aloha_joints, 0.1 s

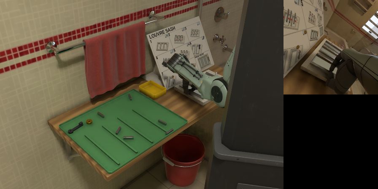R joints -35 12 75 -41 -79 86, 578 183 24, 9 -3 -100, 70 -71 8, 0, tips 22 44 129, 25 66 131, 8 54 76, -14 52 67. Torso joints 760. Base. Camera -695 205 832, 82 15 -55, 18 -98 0
[-0.608, 0.206, 1.317, -0.723, -1.382, 1.501, 0.00, 0.022, 0.044, 0.129, 0.025, 0.066, 0.131, 0.008, 0.054, 0.076, -0.014, 0.052, 0.067, 0.760, 0.000, 0.000, 0.000]

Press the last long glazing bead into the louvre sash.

[-0.609, 0.207, 1.311, -0.723, -1.379, 1.505, 0.00, 0.023, 0.049, 0.126, 0.026, 0.062, 0.129, 0.008, 0.054, 0.076, -0.014, 0.052, 0.067, 0.760, 0.000, 0.000, 0.000]
